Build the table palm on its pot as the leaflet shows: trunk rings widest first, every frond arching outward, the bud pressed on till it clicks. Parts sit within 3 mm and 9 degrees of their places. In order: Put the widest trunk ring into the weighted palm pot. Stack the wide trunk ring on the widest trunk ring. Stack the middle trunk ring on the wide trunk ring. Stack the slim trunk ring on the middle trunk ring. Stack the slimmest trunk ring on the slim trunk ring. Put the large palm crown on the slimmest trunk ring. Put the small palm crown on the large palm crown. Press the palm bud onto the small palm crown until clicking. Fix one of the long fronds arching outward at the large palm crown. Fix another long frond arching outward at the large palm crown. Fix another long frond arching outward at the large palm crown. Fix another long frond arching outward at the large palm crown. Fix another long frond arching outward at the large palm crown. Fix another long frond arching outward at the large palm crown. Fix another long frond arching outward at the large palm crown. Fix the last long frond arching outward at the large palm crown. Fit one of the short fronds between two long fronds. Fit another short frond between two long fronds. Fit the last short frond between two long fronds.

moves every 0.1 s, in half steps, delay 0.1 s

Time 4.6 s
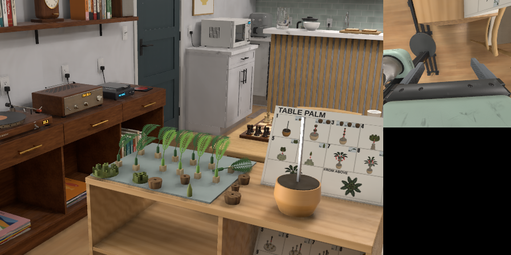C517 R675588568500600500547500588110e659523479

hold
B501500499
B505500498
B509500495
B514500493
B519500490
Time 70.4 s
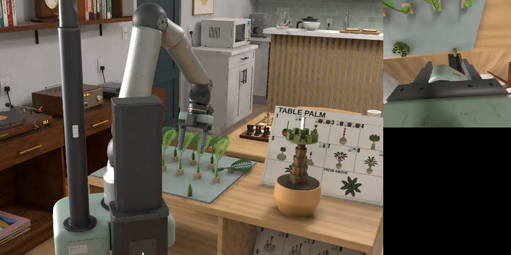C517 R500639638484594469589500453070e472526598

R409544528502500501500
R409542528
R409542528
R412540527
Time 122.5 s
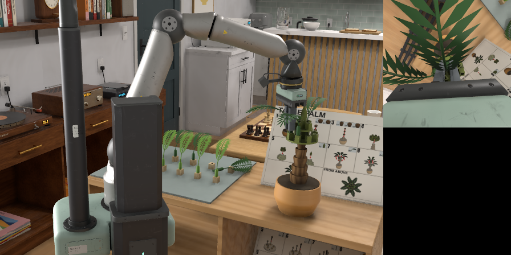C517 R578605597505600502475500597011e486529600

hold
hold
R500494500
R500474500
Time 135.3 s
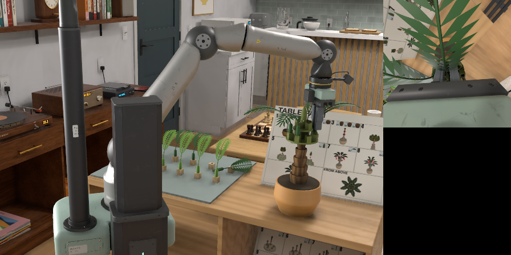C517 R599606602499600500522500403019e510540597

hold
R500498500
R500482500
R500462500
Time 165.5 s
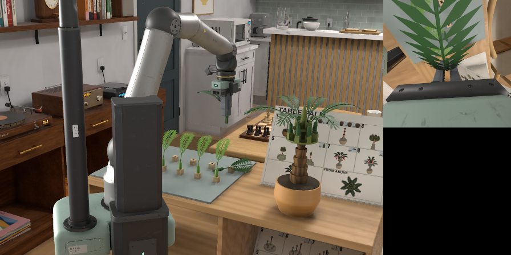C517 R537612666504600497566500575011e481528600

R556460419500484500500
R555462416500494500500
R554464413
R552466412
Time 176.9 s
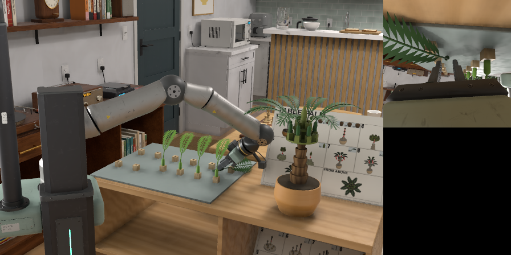C517 R531665672442567546454519413026e486583631

R496512503
R499504502500500500474
hold
hold
hold
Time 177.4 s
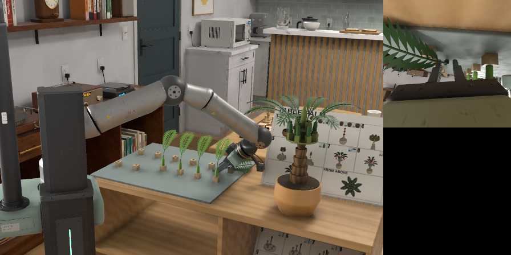C517 R530667672442567546454519413026e486583631

hold
hold
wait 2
R501500498
R502494492
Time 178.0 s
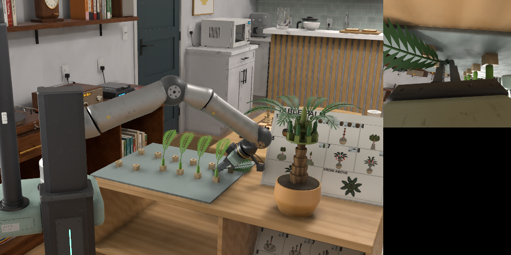C517 R530667672442567546454519413011e486583631

R504488489
R506484489
R509484496
R518476505
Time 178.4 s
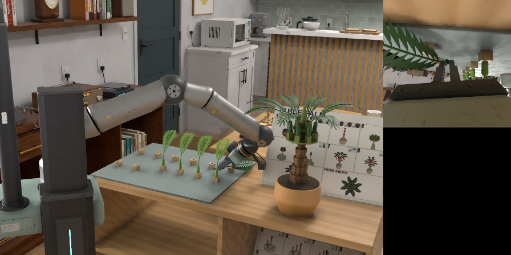C517 R531664670442567546454519413011e486582630

R526466519
R532454538
R531446556
R515444572497500496500
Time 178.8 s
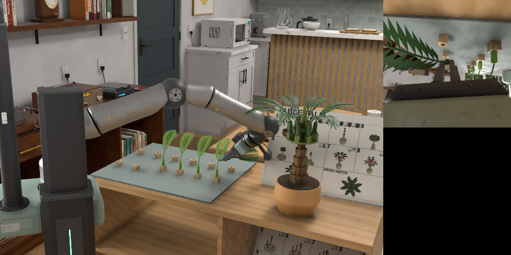C517 R537656676442567545454519413011e487586631

R494452581494498490500
R467462582490494481500
R444476574485492473500
R425490562481490464500
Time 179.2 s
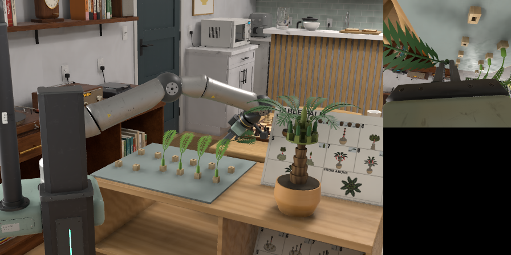C517 R533646694448576539459518411011e483582640

R417500548478488461500
R409506537477486458500
R407510529479486454500
R406512522480486453500
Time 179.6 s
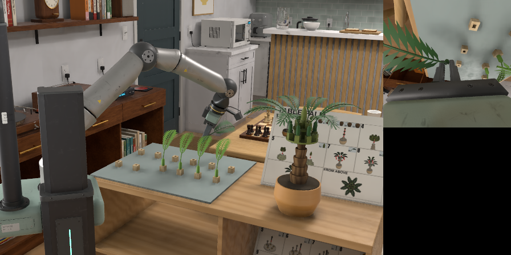C517 R514647704471593522473514405011e461559652

R407514515478486454500
R405516514479486454500
R404518513484486455500
R403518511486488458500
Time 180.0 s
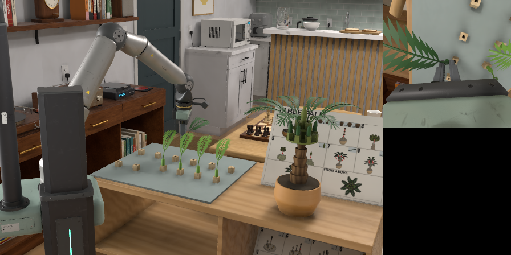C517 R493650708504600506487507401011e434543657

R404518513489490462500
R413518517489492469500
R429518518492494477500
R456520517496496486500
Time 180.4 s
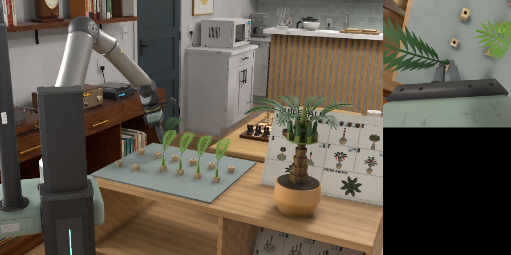C517 R473654711530595500496501400011e411539660

R479518514499498493500
R493512508
hold
hold
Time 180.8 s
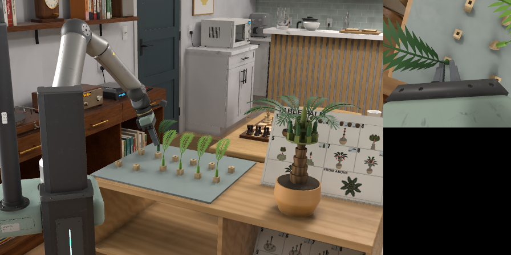C517 R469657713535594499497500400011e403541664

hold
R500502500
R497506501498502499500
R497510501
R497510501
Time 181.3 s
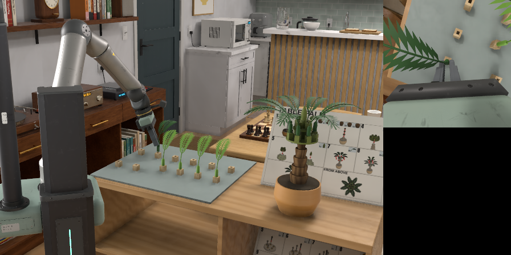C517 R469658713535594498496500400011e403542665

R500508500
R500508500
R500510500
R500510500
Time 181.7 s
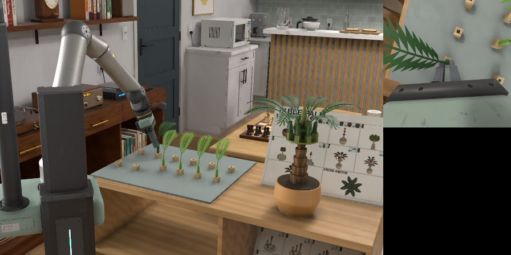C517 R469660713535594498496499400011e403543666

R500508500
R500508500
R500510500
R500510500
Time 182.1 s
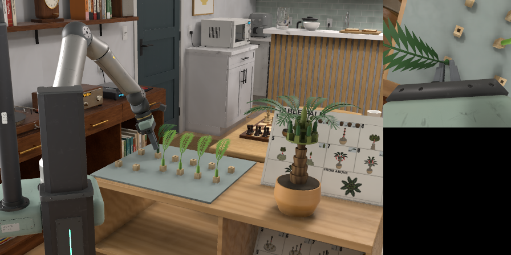C517 R469662713535594498496499400011e403544667

R500508500
R500508500
R500508500
hold
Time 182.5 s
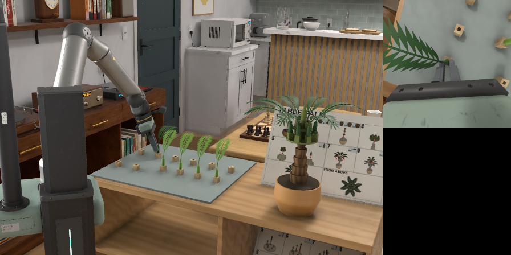C517 R469664713535594498496499400011e403545669

hold
hold
R500500500500500500514
R500500500500500500511
hold
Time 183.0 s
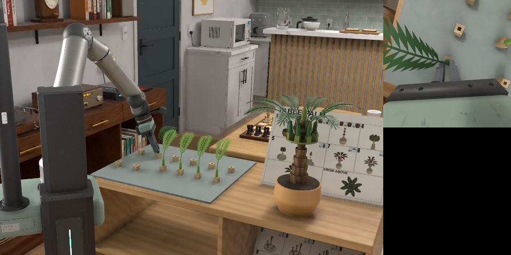C517 R469664713535594498496499400024e403545669

hold
R496490500
R487470502
R478450515
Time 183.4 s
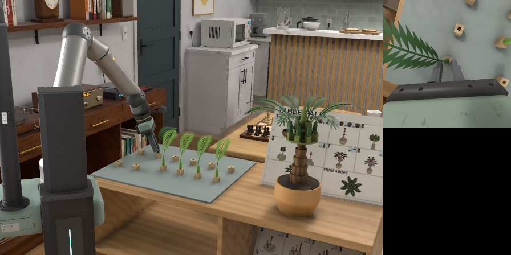C517 R468662713535594498496499400022e403545668

R469438540
R462434561
R460438574
R460446578
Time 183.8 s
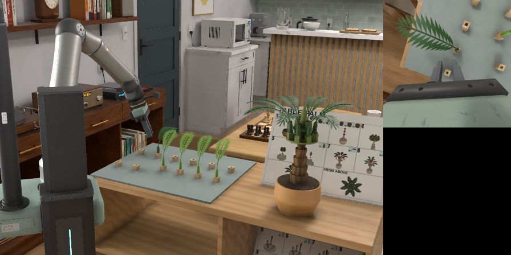C517 R461649723535594498496500400022e398541664

R459452580
R463460568
R471470548
R483480527
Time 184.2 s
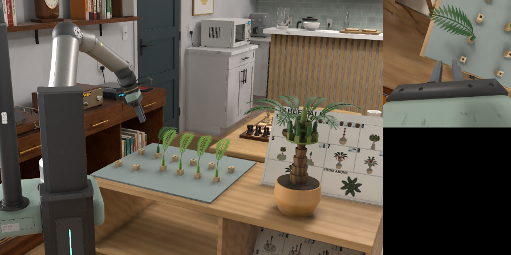C517 R452639739535594498496499400022e395544668

R492492511
hold
hold
hold
hold
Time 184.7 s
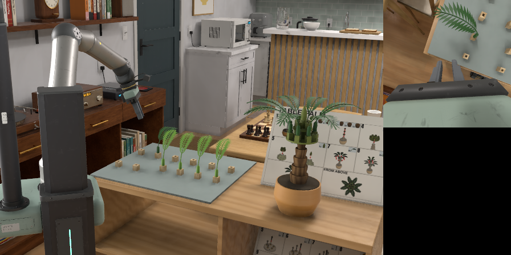C517 R451637742535594498496499400022e394545669

hold
R502500501
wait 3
B498498500
B493492500
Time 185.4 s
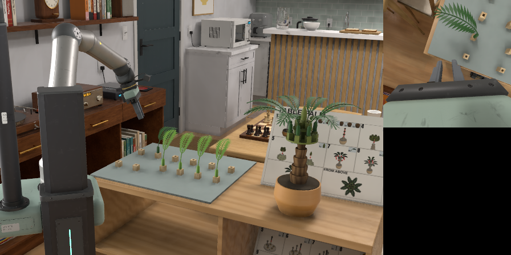C517 R451637742535594498496499400022e394545669

B485485500
B476477500
R502498496 B470469500
B464464500
